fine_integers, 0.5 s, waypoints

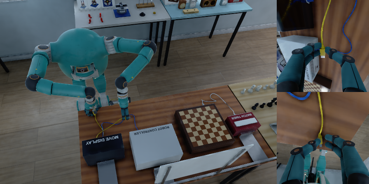R 464 22 38, -7 -6 -100, 30 -95 4, 11, tips 0 -14 145, 12 13 146, -12 13 146. L 609 220 144, 38 -1 -93, -92 5 -38, 7, tips 0 13 145, 12 -11 145, -12 -13 146. Base. Camera 1234 128 1178, -60 16 -78, 23 97 2
46364,2249,3810,30545,4687,-1147,1065,0,-1439,14524,1152,1339,14615,-1152,1333,14638,60901,21988,14411,-19526,20645,-3929,741,0,1280,14463,1151,-1060,14541,-1152,-1281,14645,0,0,0

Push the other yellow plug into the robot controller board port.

46098,3016,2196,32939,5383,-1904,1086,0,-1464,14533,1151,1392,14609,-1151,1386,14619,60902,21990,14405,-19528,20644,-3931,0,0,-472,13614,1151,269,13984,-1152,201,14057,4,20,0
